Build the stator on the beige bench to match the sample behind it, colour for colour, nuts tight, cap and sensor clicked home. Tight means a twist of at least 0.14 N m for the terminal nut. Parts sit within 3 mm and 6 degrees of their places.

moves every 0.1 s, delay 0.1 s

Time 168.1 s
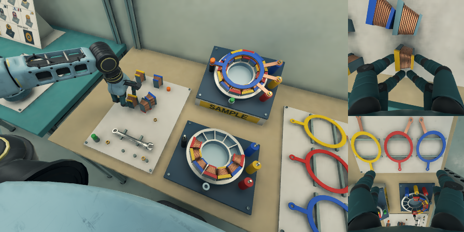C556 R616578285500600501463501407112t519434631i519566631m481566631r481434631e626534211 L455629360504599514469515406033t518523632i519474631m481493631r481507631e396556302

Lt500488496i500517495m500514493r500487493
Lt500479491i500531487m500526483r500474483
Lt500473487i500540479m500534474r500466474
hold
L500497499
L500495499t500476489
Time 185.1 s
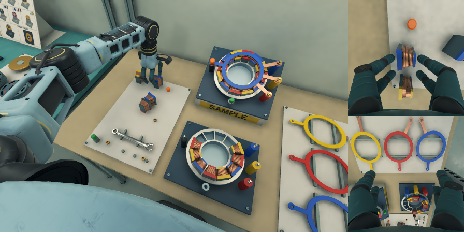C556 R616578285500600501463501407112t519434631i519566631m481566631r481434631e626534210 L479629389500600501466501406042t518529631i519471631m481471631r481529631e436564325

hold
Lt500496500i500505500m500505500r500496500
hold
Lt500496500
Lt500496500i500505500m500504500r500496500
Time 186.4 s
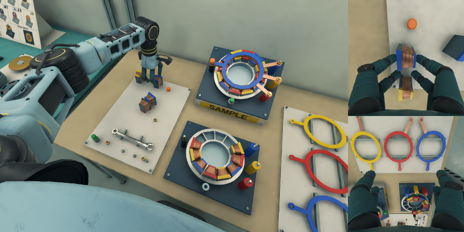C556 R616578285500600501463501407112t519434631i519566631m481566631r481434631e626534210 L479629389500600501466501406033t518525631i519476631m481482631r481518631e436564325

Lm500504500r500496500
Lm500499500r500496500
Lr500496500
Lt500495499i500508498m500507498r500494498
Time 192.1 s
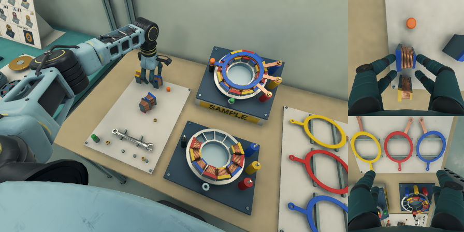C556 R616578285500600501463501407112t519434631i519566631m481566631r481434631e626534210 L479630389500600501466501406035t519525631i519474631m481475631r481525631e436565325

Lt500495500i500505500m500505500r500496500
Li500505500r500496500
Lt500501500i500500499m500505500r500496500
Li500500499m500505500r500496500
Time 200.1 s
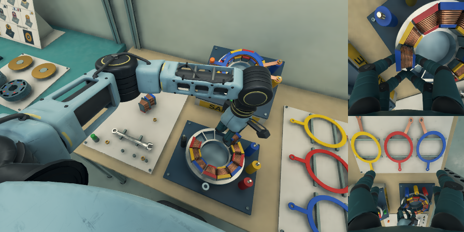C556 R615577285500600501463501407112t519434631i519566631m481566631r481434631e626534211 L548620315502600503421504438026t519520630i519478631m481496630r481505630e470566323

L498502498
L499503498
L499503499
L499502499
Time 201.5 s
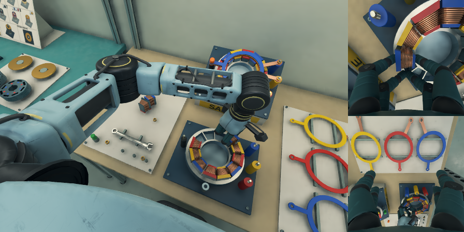C556 R615578285500600501463501407112t519434631i519566631m481566631r481434631e626534211 L548623315502600504421504439026t519520630i519478631m481496630r481505630e470567323

L498507500
L498506499
L498505499
hold
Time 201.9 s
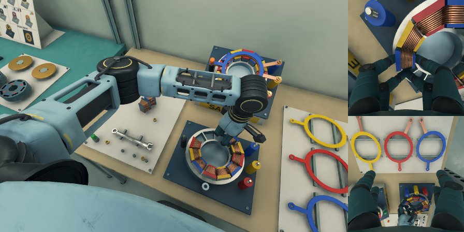C556 R615578285500600501463501407112t519434631i519566631m481566631r481434631e626534211 L548625315502600504421504438026t519520630i519478631m481496630r481505630e470568323

hold
hold
hold
L499499499t500488496i500522491m500519489r500481489
Lt500501500i500501500m500501500r500501500
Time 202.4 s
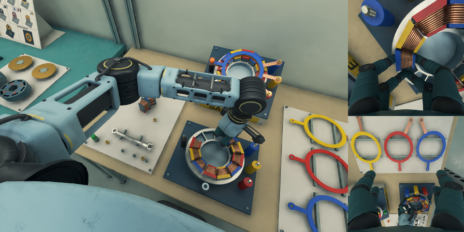C556 R615578285500600501463501407112t519434631i519566631m481566631r481434631e626534211 L548626315502600504421504438027t519520630i519478631m481496631r481505630e470568323

Lt500502500i500498500m500498500r500502500
Lt500504500i500496500m500496500r500504500
Lt500510500i500490500m500484500r500515500
Lt500512500i500488499m500479500r500520500
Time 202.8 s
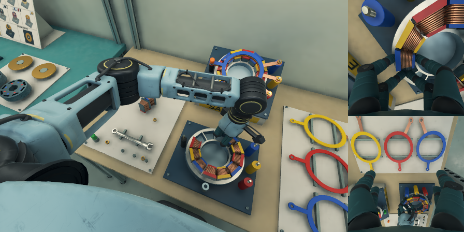C556 R615578285500600501463501407112t519434631i519566631m481566631r481434631e626534211 L548626315502600504421504438036t519525630i519473631m481490631r481511631e470568323

L498500500t500506500i500493500m500481500
Lt500498501i500501500
Li500506501
Li500505500
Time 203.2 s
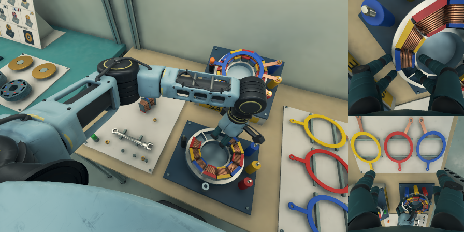C556 R615578285500600501463501407112t519434631i519566631m481566631r481434631e626534211 L548626315502600504421504438047t519530631i519467631m481473631r481527631e470568323

Lt500499500
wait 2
L499493499
L499485499
L499475499
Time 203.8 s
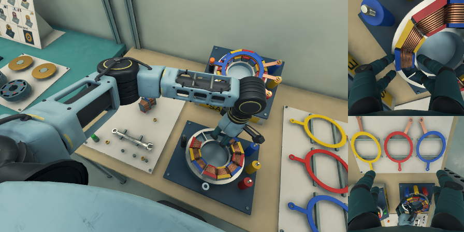C556 R615578285500600501463501407112t519434631i519566631m481566631r481434631e626534211 L548625315502600504421504438041t519528631i519471631m481472631r481528631e470568323

L498468500
L494465502500497501500
L489464504500493501500
L481466507501488502500
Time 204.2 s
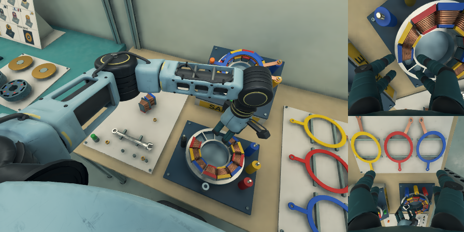C556 R615578285500600501463501407112t519434631i519566631m481566631r481434631e626534211 L547616315502600505422504437041t519528631i519471631m481472631r481528631e470564324

L474471510502484503500
L470479512503481504500e482488507
L467489514503478505500r500501500
L466495514503476505500
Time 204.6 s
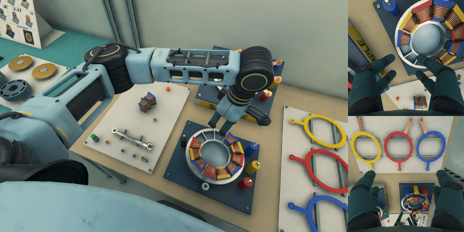C556 R615578285500600501463501407112t519434631i519566631m481566631r481434631e626534211 L540608319498600506434504425041t519528631i519471631m481472631r481528631e464560326

L466498514503475505500e479492505
L466499514502475505500e479487505
L466499515502476506500t500501500m500499500e479485505
L466499516502476506500e479485504
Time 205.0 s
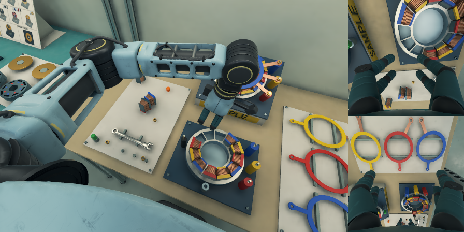C556 R615578285500600501463501407112t519434631i519566631m481566631r481434631e626534211 L531607323492599508452503412041t519528631i519471631m481472631r481529631e459559327

L465499516501476506500e479485503
L466498515501475506500e479488502
L465499515501475506500i500499500e479492501
L465499515500475506500e479490501
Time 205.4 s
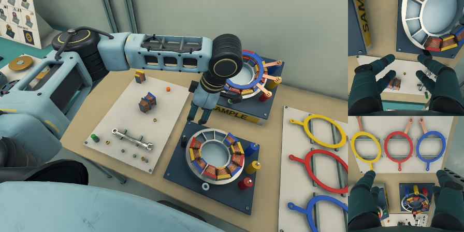C556 R615578285500600501463501407112t519434631i519566631m481566631r481434631e626534211 L519607328483598506480502402042t519529631i519471631m481471631r481529631e450554329

L465500515500475506500e478489500
L466500515500476506500e479490500
Re500498501 L466500515499476506500t500501500r500501500
L466501515499476505500
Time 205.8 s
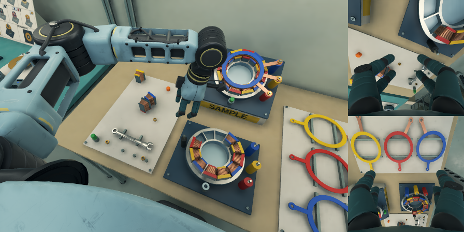C556 R616577285500600501463501407112t519434631i519566631m481566631r481434631e626534211 L509607332477597501503502400043t519529631i519471631m481471631r481529631e445551329

L466500515499475505500
L466500515498475505500
L465499515498475505500m500499500
L465499515497476505500
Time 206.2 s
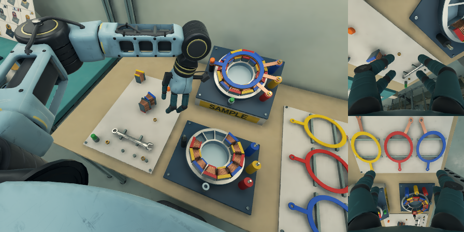C556 R616578285500600501463501407112t519434631i519566631m481566631r481434631e626534211 L498607338472596492533501406043t519530631i519471631m481471631r481530631e437550328

L465499515497476505500e482498496
L466499515497476505500
L466499515497476505500i500499500r500501500
L466499515497475505500
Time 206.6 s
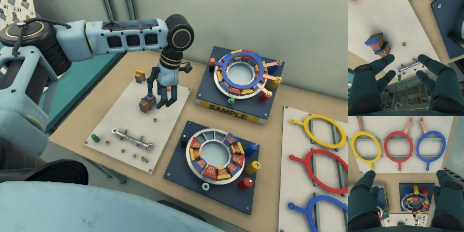C556 R616578285500600501463501407112t519434631i519566631m481566631r481434631e626534210 L487607342471594481556501417043t519530631i519471631m481470631r481530631e430550326

L466500515496476504500
L469506514497479504500
L472512512497482503500
L476519510498486502500
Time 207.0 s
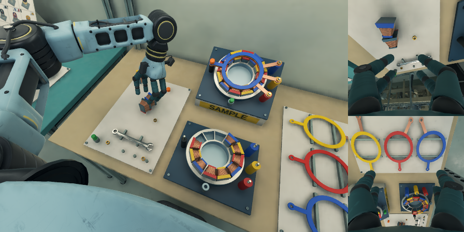C556 R616578285500600501463501407112t519434631i519566631m481566631r481434631e626534210 L477608347473592470575500434044t519530631i519470631m481470631r481530631e425551324

L479523508498489502500
L484522506499492501500
L488518505
L493511503500497500500
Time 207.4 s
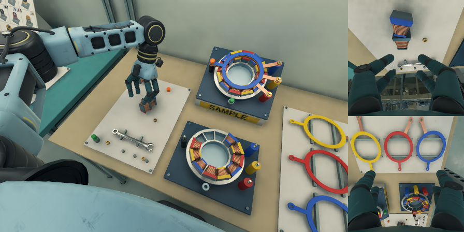C556 R616578285500600501463501407112t519434631i519566631m481566631r481434631e626534210 L471615349475590465583500444044t519530631i519470631m481470631r481530631e423554323

hold
L498502500
hold
hold
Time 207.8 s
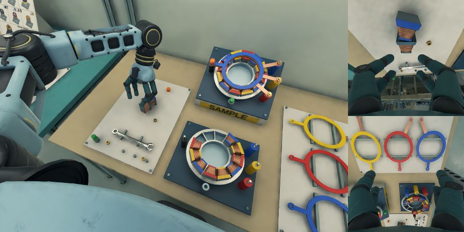C556 R616578285500600501463501407112t519434631i519566631m481566631r481434631e626534210 L470617350476590464584500445044t519530631i519470631m481470631r481530631e423555323

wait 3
L500500499
hold
hold
L500503498
L500507497
L500513497
L500517498
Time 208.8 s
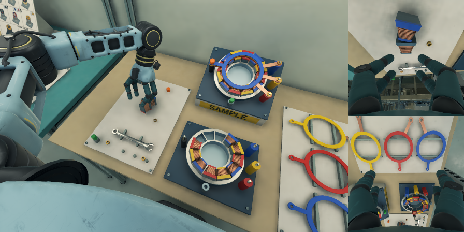C556 R616578285500600501463501407112t519434631i519566631m481566631r481434631e626534210 L470618350476590464584500445044t519530631i519470631m481470631r481530631e423555323

L499519499
L499518499
L499518499
L499517499
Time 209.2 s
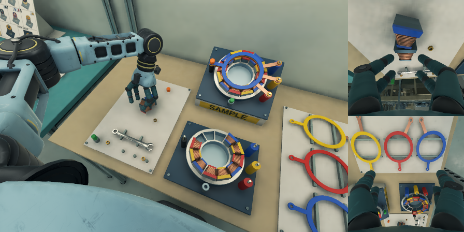C556 R616578285500600501463501407112t519434631i519566631m481566631r481434631e626534210 L470624350476590464583500445044t519530631i519470631m481470631r481530631e424558323

L499515499e504503502
L499512499
L499507499
hold
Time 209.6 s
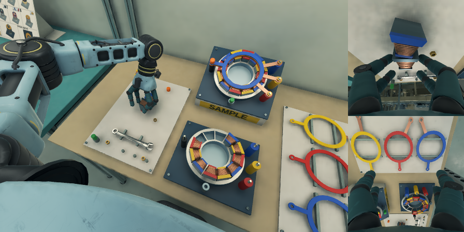C556 R616577285500600501463501407112t519434631i519566631m481566631r481434631e626534210 L470628350476590464584501445044t519530631i519470631m481470631r481530631e425557324

hold
hold
hold
Lt500495500i500505500m500505500r500495500
hold
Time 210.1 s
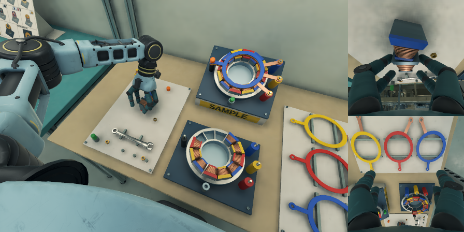C556 R616577285500600501463501407112t519434631i519566631m481566631r481434631e626534211 L470628350476590464583501445043t519529631i519470631m481471631r481530631e425557324

Lt500495500m500505500
Lt500495500i500505500m500505500r500495500
Lt500495500i500505500m500505500r500495500
Lt500495500m500505500r500495500
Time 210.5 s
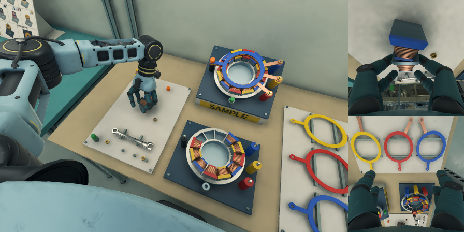C556 R616577285500600501463501407112t519434631i519566631m481566631r481434631e626534211 L470628350476590464583501445032t519523631i519475631m481477631r481524631e425557324

Lt500500499i500499500m500505500r500495500
Li500499500m500505500r500495500
Lm500505500r500495500
Lm500505500r500495500
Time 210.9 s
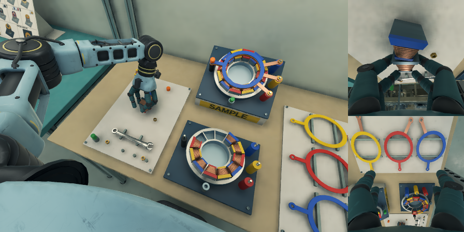C556 R616577285500600501463501407112t519434631i519566631m481566631r481434631e626534211 L470628350476590464583501445033t519523631i519475631m481482631r481518631e425557324

Lt500501501m500505500r500495500
Lm500505500r500495500
Lm500505500r500495500
Lm500505500r500495500
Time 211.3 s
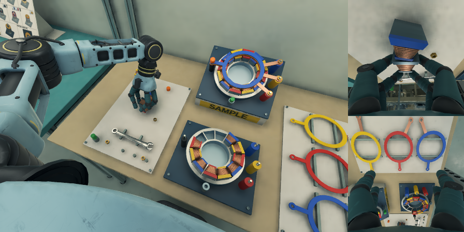C556 R616577285500600501463501407112t519434631i519566631m481566631r481434631e626534211 L470628350476590464583501445034t519524631i519475631m481488631r481513631e425557324

Lm500505500r500495500
Lm500505500r500495500
Lm500505500r500495500
Lt500498500i500501500m500502500r500497500
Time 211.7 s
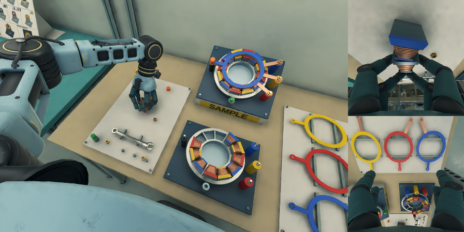C556 R616577285500600501463501407112t519434631i519566631m481566631r481434631e626534211 L470628350476590464583501445034t519524632i519475631m481493631r481507631e425557324

Lt500488496i500517495m500514493r500486493
Lt500494500i500505500m500503500r500497500
Lt500496499i500505499m500506498r500495498
Lt500488496i500518494m500518491r500483491
Lt500480491i500531486m500529480r500471481
Lt500476489i500536481m500533475r500467475
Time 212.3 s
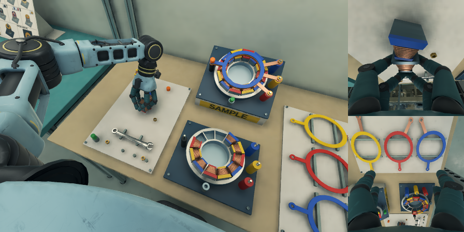C556 R616577285500600501463501407112t519434631i519566631m481566631r481434631e626534211 L470628350476590464583501445028t519521631i519477631m481495631r481506631e425557324

Li500537481m500533475r500466475
Lt500477489i500538480m500534474r500466474
L499498498t500476489r500465474
L499496498i500539479m500535473r500465473
L499493497
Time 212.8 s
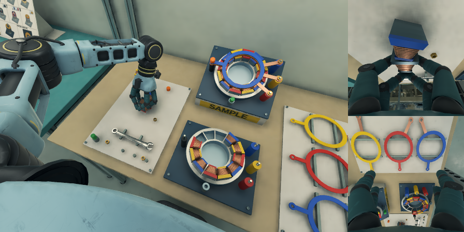C556 R616577285500600501463501407112t519434631i519566631m481566631r481434631e626534210 L470628349476590464583501445026t519519630i519477631m481496631r481505631e425557323

L498490497
L498487495
L497485495
L497483495
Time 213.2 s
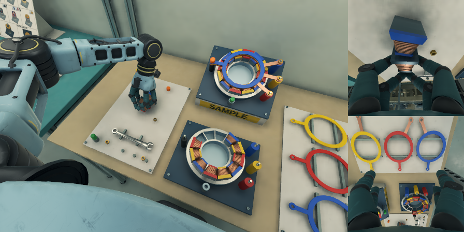C556 R616577285500600501463501407112t519434631i519566631m481566631r481434631e626534210 L470626349476590464583501445026t519519630i519477631m481496631r481505631e424556323

L497484496
L498486497
L498490498
hold
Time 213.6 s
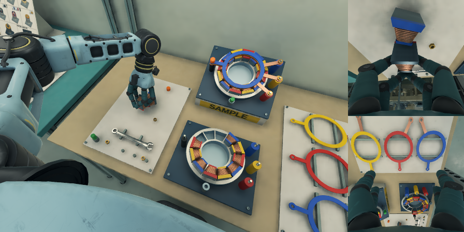C556 R616577285500600501463501407112t519434631i519566631m481566631r481434631e626534210 L469621348476590465584501445026t519519630i519477631m481496631r481505631e421555322

hold
hold
hold
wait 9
R496500500502497499500t500501500i500499500m500499500r500501500 L500493498
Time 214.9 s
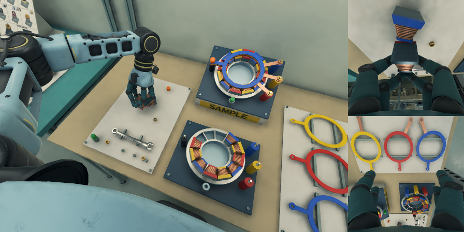C556 R616577285500600501463501407112t519434631i519566631m481566631r481434631e626534210 L469621347476590464583500445026t519519630i519477631m481496631r481505631e421555322

R492501502503493499500t500502500 L500488498
R487502505505488498500t500508503i500488504m500488504r500512504 L500480497
R483503507507484498500t500503500i500496500m500496500r500504500 L500474496501501500500
R481504509508482498500t500511503i500482504m500482504r500518504 L503471495502502499500
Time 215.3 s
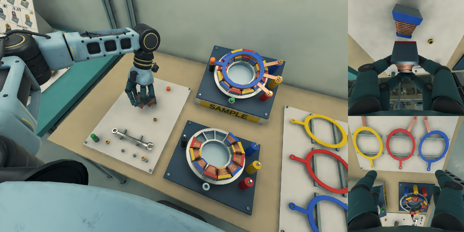C556 R613578287502600505472505404104t519439633i519559633m481559633r481441633e626534210 L469616347476590465583501445026t519519630i519477631m481496631r481505631e420553322

R480505510509481499500t500500498i500501498m500501498r500499498 L506470494504505497500
R480505510509480499500t500505501i500492502m500492502r500508502 L512471492507508495500
R479505510510480499500t500516502i500475501m500475501r500525501 L516471490509511493500
R479504510510480500500t500502500i500497500m500497500r500503500 L520472488511513491500t500477490i500539478e494487497
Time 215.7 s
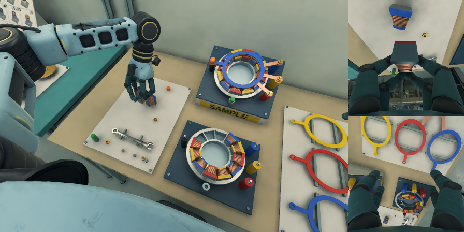C556 R606579291501599515493515401087t519446634i519550635m481550635r481450635e626535210 L472607345478593472579501439026t519519630i519477631m481496631r481505631e419550321

R479504510510480501500t500512501i500481500m500481500r500519500 L520474488512514490500
R479504510509480501500t500494498i500509498m500509498r500491498 L519479489512514489500
R479504510509480501500t500510499i500487498m500487498r500513498 L516486490511514488500
R479504510509480502500t500495498i500508497m500508497r500492497 L513492492510514488500
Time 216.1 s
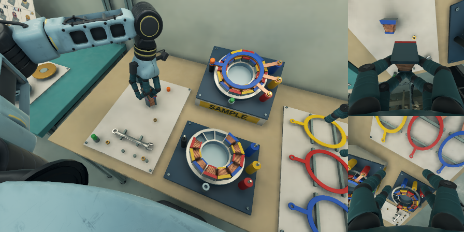C556 R601582294497597523512523403074t519451634i519542635m481542635r481458635e626536210 L478602343484598486570501429026t519519630i519477631m481496631r481505631e417548320

R479504510509480503500t500508500i500488498m500488498r500512498 L511495493510514487500
R479504510509480503500t500493498i500514497m500514497r500486497 L510496493510514487500
R479504510509480503500t500497498i500510498m500510498r500490498 L510497492510514487500
R479504510509480504500 L511498492509514486500
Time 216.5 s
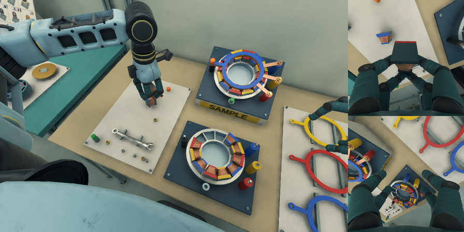C556 R594583298489595530531532411073t519453632i519541632m481541632r481459632e627537210 L482601341496600498559501419026t519519630i519477631m481496631r481505631e412548318

R479504510509480504500t500500499i500504499m500504499r500496499 L511498492508514486500
R479504510509480505500t500501500 L511498493508514485500
R479504510509481505500i500499500m500499500r500501500 L511498493507514485500
R477504510510482507500t500507501i500490501m500490501r500510501 L510498494507514485500
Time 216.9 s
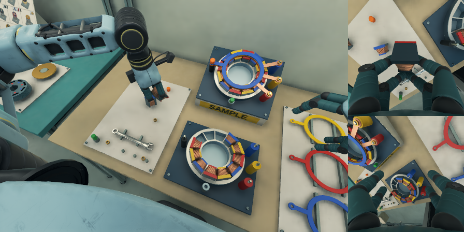C556 R587584302478591535548541423082t519451631i519549631m481549631r481451631e627538211 L486601340511599507546501411026t519519630i519477631m481496631r481505631e407549314

R475505509511485508500t500504500i500497500m500497500r500503500 L510498494506514485500
R471506508513487511500t500512500i500483500m500483500r500517500e500504500 L510498494506514484500
R468506507514489512500t500501499i500500499m500500499r500500499 L510498493505514484500
R466506506514490514500t500507499i500490499m500490499r500510499 L509498493505514484500
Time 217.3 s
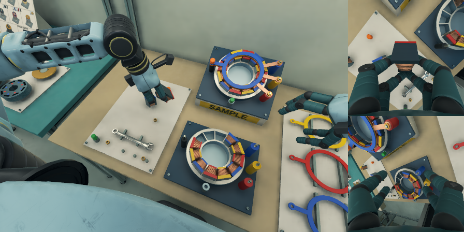C556 R579586306464584540556554437065t519459631i519540632m481540632r481460632e627539212 L490601338528596510532501405026t519519630i519477631m481496631r481505631e402550309

R466506505514491515500t500498500i500504500m500504500r500496500 L509498494504514483500
R466506505514492515500i500503500m500503500r500497500 L510499494504514483500
R466507505514492516500t500499500i500503500m500503500r500497500 L511499494503514483500
R467507505514492516500 L511500494502514483500
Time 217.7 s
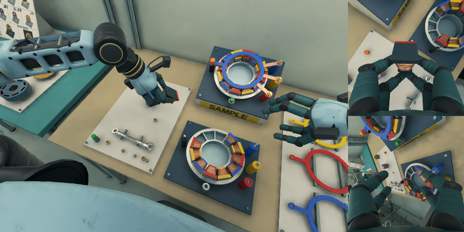C556 R567588308446569548551572454066t519459631i519541631m481541631r481459631e628542212 L495600336547588508515501401026t519519630i519477631m481496631r481505631e397551304

R466508505514492517500 L511499494501514483500
R466508505513492517500t500507500i500490499m500490499r500510499 L510500495501514483500
R465508506512492517500t500503500i500496500m500497500r500504500 L510499495500514483500
R465508507512492517500t500512499i500483498m500483498r500517498 L510500495500514483500
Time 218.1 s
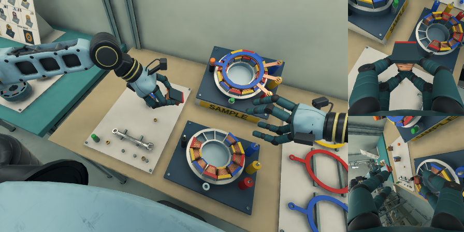C556 R556590311431551551541586469056t519464631i519535631m481536631r481465631e628546216 L499600334563578500500500400026t519519630i519477631m481496631r481505631e395551301

R464508507512492517500t500501500i500499500m500499500r500501500 L511500495499514483500
R464508506511493517500i500501500m500501500r500499500 L511499495499514483500
R465507506511493518500t500498501i500504501m500504501r500496501 L511499496498513484500
R465507505510492518500 L512499496497513484500
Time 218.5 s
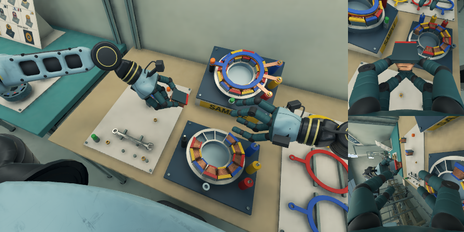C556 R545592313420535549529594481051t519466631i519532631m481533631r481467631e628552221 L502600333573567490486500401026t519519630i519478631m481496631r481505631e395552301

R465508506510492519500 L512499495497514484500
R465507507510492519500t500506499i500490498m500490498r500510498 L512499495496514484500
R467507507509493519500t500503500i500498500m500497500r500502500 L511498495496513484500
R472505506508494517500t500508499i500488498m500487498r500512498e482541517 L510498496496511486500
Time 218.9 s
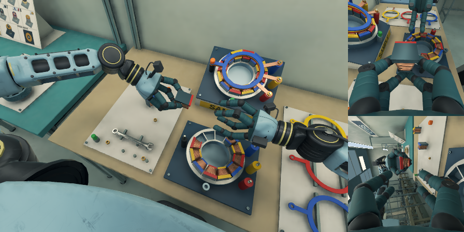C556 R533594315410511543509599494043t519470631i519529630m481529630r481471630e623570229 L507600331581552474470500405026t519519630i519478631m481496631r481505631e398556304

R478504504506496513500t500499501i500502501m500502501r500498501e484532514 L508498497497509489500
R486502502504498509500 L505499497498506493500e508504508
Rm500506501
Rt500499500
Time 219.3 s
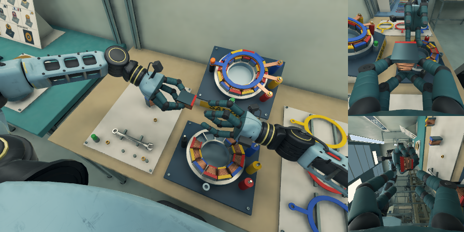C556 R527595317408498540498600499044t519469632i519529631m481529631r481471631e620578232 L509599330584543466463500407026t519519630i519478631m481496631r481505631e400558306

Ri500502500
R500499498500500500500r500499500 Li500539477
hold
R499500499
R497500501501500501500
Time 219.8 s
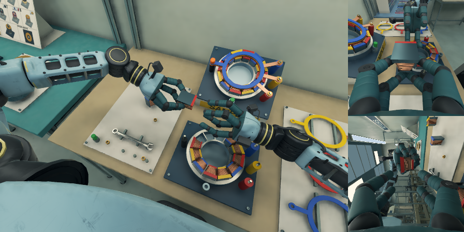C556 R527595317408498540497600500046t519469631i519531631m481531631r481469631e619578232 L509599330584543466462500407026t519519630i519478630m481496631r481505631e400558307

R493501503
R488501506502500503500
R485502508503500504500
R483502509503500504500
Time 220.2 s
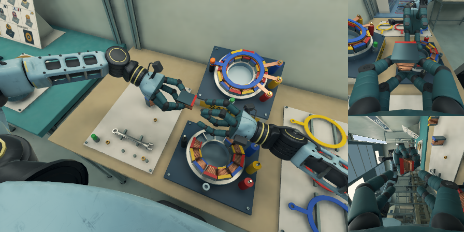C556 R524595319408495539495600501046t519469631i519531631m481531631r481469631e617581234 L509599330584543466462500407026t519519630i519478630m481496631r481505631e400558307

R483501508503500504500
R483500507
R484499505
R485498505
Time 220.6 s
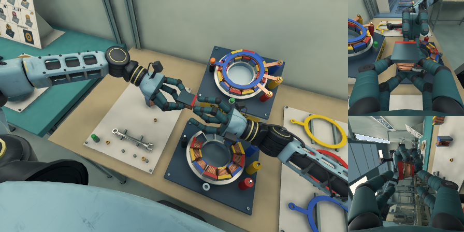C556 R519596321408490539491600504046t519469631i519531631m481531631r481469631e613585238 L509599330584543466462500407026t519519630i519478630m481496631r481505631e400558307

R485498505
R488498504
R490498502
R495499501
